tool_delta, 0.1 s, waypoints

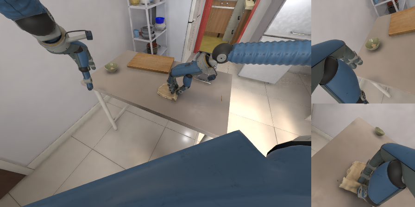R 131 491 546, -6 100 4, -87 -7 49, 4, tips 29 64 195, 37 94 199, 7 94 198, -22 91 194. L -347 356 521, 0 100 0, 32 0 -95, 154, tips 26 17 196, 37 -167 198, 7 -168 200, -22 -169 194. Camera 523, 0 75 67, 100 0 0

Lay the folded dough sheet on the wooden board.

R500503482500500500496t500516495i499486495m500494498r500499500 L499501500500500500500
